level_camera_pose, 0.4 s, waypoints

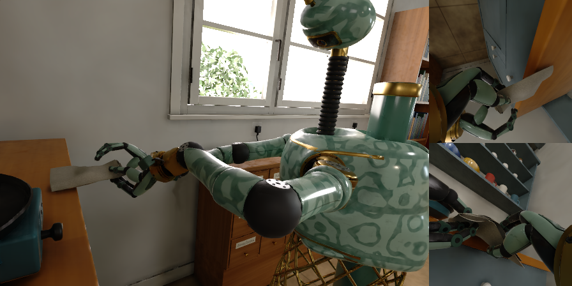R -255 208 571, -75 37 -55, -48 -87 7, 38, tips 12 13 105, 18 64 106, 4 64 105. L -213 208 521, -94 -13 32, 9 -98 -15, 0, tips 12 -28 106, 20 -41 105, 2 -40 107. Camera 1088, 2 22 97, 100 -7 0
R436552393425537445452413507038t500500500i500500500m500500500 L447552380406487532509402485000t500500500i500500500m500500500

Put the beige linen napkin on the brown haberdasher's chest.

R436552393425537445452413507023t500507500i500489500m500492500 Lt503474490i496514494m502509495
